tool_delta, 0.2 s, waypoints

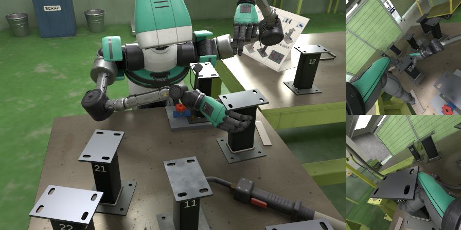R 227 539 822, 94 30 19, 19 1 -98, 44, tips 7 17 124, 19 75 125, 3 76 125, -12 76 121, -28 76 109. L 216 379 987, -2 99 -10, 17 10 98, 96, tips 15 12 123, 24 -106 124, 7 -106 125, -10 -40 66, -21 -39 60. Base. Camera 722, 0 55 83, 100 0 0

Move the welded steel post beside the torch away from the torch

R498493475500498500485t511540488i501478494m501488497r500495499l501497500 L502502498500500500497t500493501i500507501m500505500r500500500l500500500 B500500500
